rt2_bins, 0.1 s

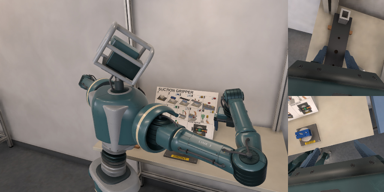R 399 -300 1104, 34 18 -92, 47 -88 1, 110. L 409 526 841, 38 22 -90, 52 -85 1, 56. Base. Camera -382 -762 1644, 53 75 -39, 80 -59 -6

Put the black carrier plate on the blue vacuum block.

0 128 128 128 128 128 128 0 126 126 134 128 128 128 149 128 128 128
